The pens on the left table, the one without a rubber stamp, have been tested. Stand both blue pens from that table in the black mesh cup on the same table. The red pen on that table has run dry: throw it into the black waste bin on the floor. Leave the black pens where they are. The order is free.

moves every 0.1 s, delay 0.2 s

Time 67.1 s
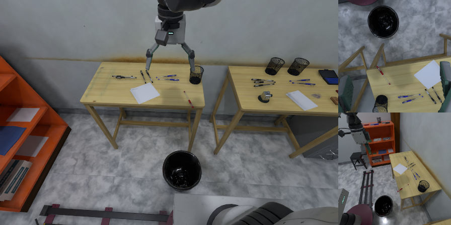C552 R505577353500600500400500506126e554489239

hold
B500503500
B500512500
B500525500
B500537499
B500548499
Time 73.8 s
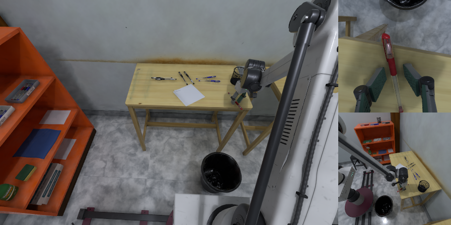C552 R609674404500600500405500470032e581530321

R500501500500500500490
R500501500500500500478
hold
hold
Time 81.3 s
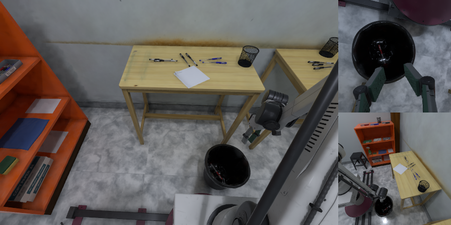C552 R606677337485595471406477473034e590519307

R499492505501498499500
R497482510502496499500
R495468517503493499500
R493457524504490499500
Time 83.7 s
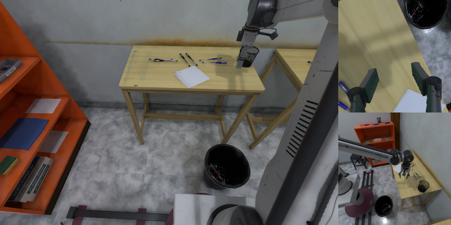C552 R592610418501600492469493405057e567511305

R494493568504486501500
R494496564504486501500
R495498553504489501500
R496500540503492501500
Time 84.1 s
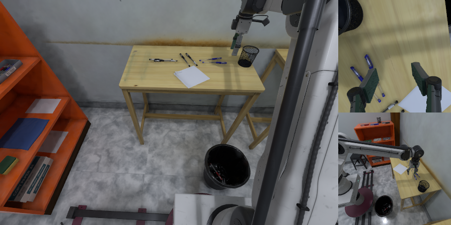C552 R590606440501600497485497401057e568525320

R498500524502495501500
hold
R500501504
R500501501501500500500
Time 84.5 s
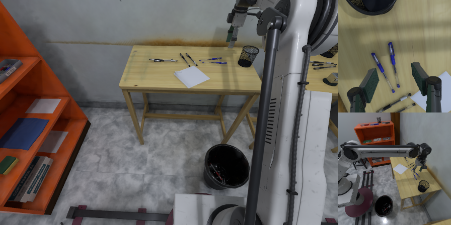C552 R589606453500600499495499400057e568534328

hold
hold
R499510501500500500475
R498522502
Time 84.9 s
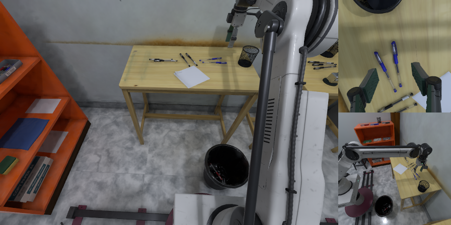C552 R589606454500600500495500400057e568534328

R498541502
R498554502
R498562500
R497562499
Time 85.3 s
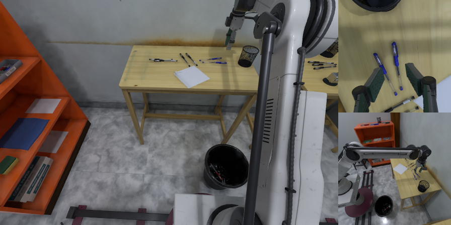C552 R588614454500600500495500400032e568536330

R497551499
R498538501
R499522502
hold
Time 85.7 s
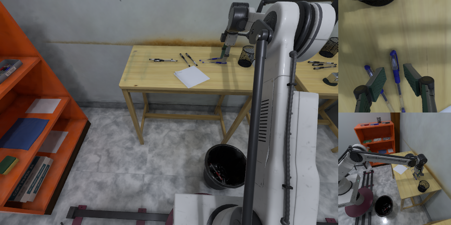C552 R588634454500600500495500400032e569541333

hold
R500504501500500500490
R500504500500500500490
R500504500500500500490
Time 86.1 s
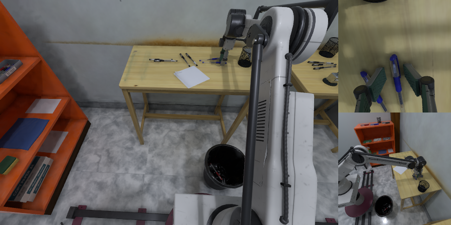C552 R587637455500600500495500400032e569542334

R500504500500500500490
R500504501500500500490
R500504501500500500490
R500504501500500500490
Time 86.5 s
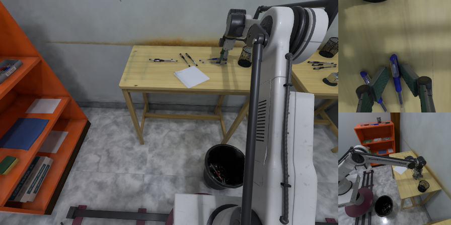C552 R587637455500600500495500400023e569542333

R500504501500500500490
R500503501500500500493
R500504501500500500493
R500503500500500500493
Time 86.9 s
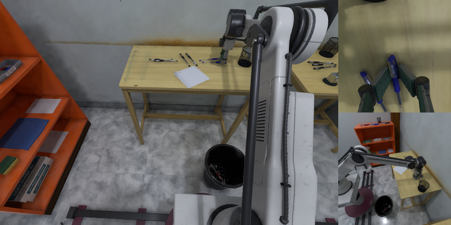C552 R587637455500600500495500400013e569542334

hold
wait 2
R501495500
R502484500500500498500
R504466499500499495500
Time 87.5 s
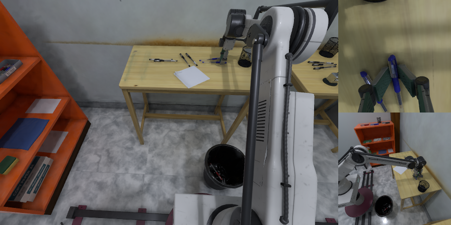C552 R587637455500600500495500400013e569542333

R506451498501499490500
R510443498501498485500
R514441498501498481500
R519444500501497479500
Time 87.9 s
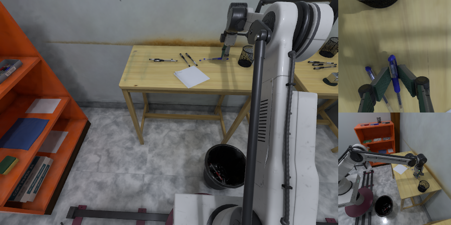C552 R589626454507600500496501400014e566536330

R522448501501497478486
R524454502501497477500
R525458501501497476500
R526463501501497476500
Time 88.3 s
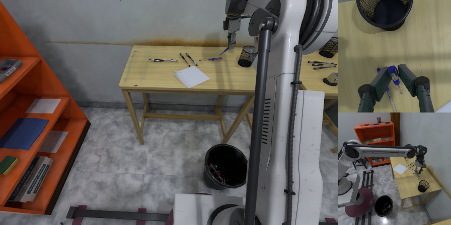C552 R595607454530596502500502400015e563531327

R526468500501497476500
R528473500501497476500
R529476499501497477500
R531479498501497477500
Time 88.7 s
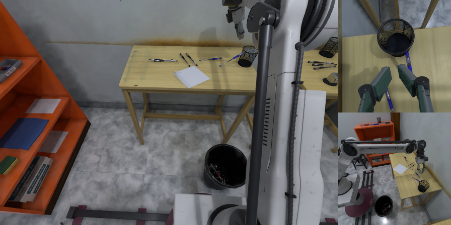C552 R604595454554584504504502400005e560529325

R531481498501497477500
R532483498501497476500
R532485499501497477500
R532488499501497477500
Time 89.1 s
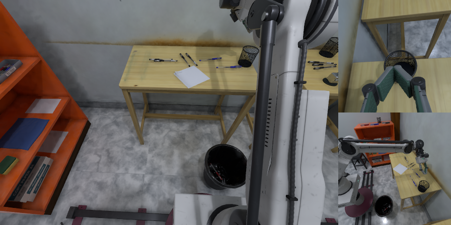C552 R614587454574567507508502400000e560527323

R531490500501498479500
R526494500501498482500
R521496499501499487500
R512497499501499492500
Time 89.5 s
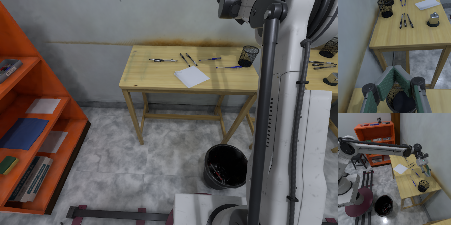C552 R625583453588546510511501401000e561527323

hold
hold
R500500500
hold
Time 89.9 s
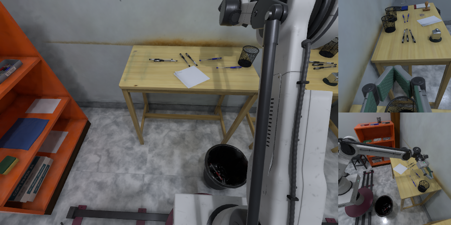C552 R629582453592538512513500401000e561527323

hold
R498502499499500503533
R496504497499500507500
R493507495499501513500
R491509493498501517500
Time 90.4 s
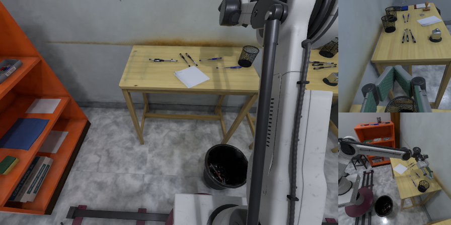C552 R629583453591540512513500401009e561527323

R488512493498501520500
R486513494498501522500
R485514494498501523500
R485515494498501524500
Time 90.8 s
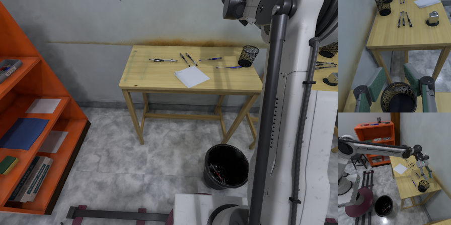C552 R625586451580559510511501401033e562524321

R485515493498501524500
R485515493498501524500
R485515494497501524500
R485516494497501524500
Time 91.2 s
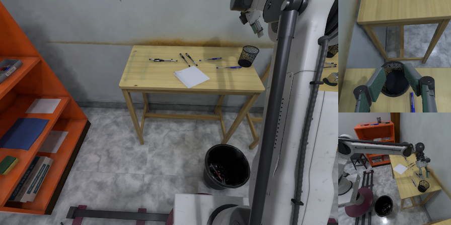C552 R620591449562578507510501400033e565523319

R486517494498501524500
R485518493498501523500
R486518492498501523500
R486519492498501523500
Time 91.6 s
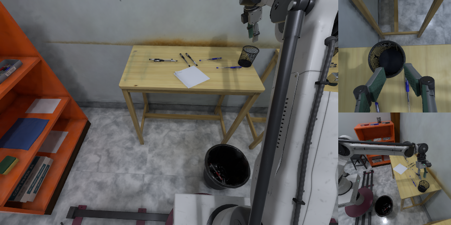C552 R615597446538592504508501400033e568524319

R486519492498501523500
R487519493498502522500
R489517495498501519500
R492513497498501514500
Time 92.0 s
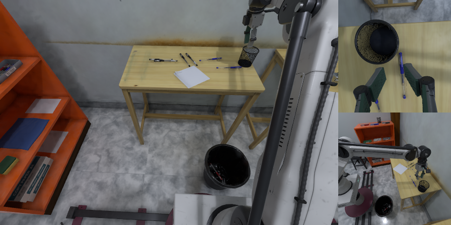C552 R610603444513599502507501400033e573525319

R496508498499500509500
hold
hold
hold
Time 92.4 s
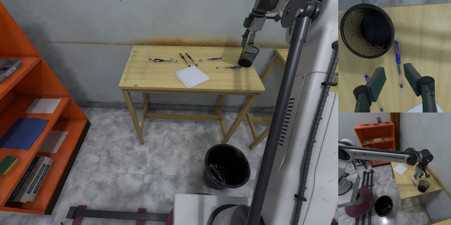C552 R608607443500600500506500400033e575527320

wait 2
R499509500500501500503
R498520499500502500503
R496537499500503500496
R496550499500503500500
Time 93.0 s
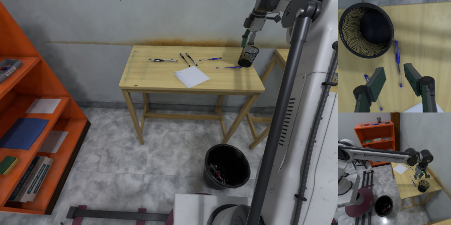C552 R608608443500600500505500400036e575527321

R496558500500503500500
R497559501
R498549500499502500500
R500537500
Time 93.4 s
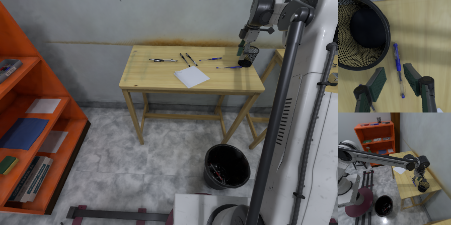C552 R606625443500600501502501400032e576531324

R501521499
R501510499500500500500
hold
R500501500500500500490
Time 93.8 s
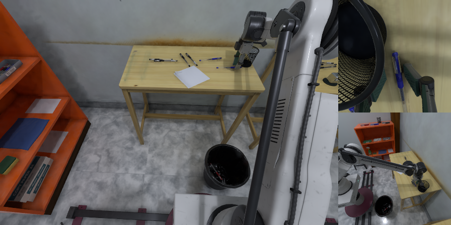C552 R606637443500600500500500400032e576534326

R500501500500500500490
R500501500500500500490
R500501500500500500490
R500501500500500500490
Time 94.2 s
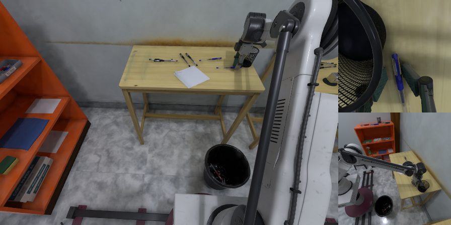C552 R606637443500600500501500400022e576534326

R500501501500500500485
hold
hold
hold
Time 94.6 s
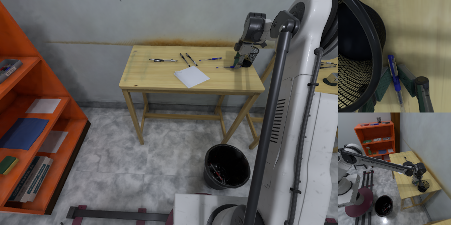C552 R606637443500600500501500400011e576534327

R500500500
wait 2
R500491499
R500480499500500498500
R501463497500499495500
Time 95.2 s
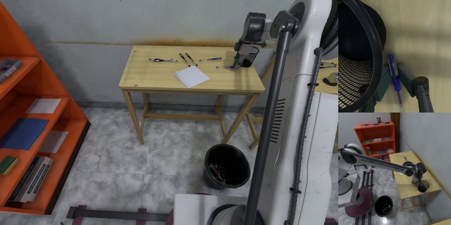C552 R606637443500600500501500400011e576534326

R502450496501499492500
R504440493501499488500
R505437492501499484500
R506437493501498481500
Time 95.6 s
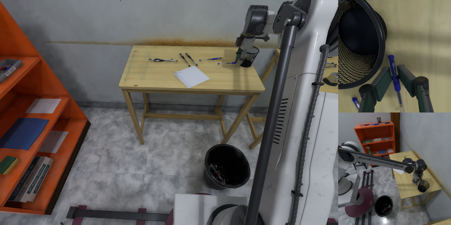C552 R607624442506600500501500400011e574527321

R508440495502498478500
R510445498502498477500
R512452502502498476500
R513461506502498476500
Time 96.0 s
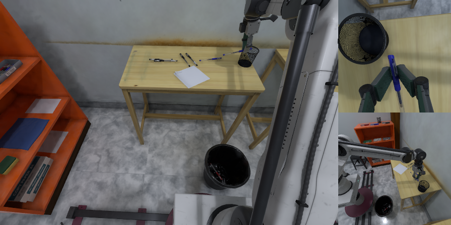C552 R609603439527596502503501400011e568519314

R514467508502498476500
R515474510502498476500
R516479512502498476500
R517484514501498476500
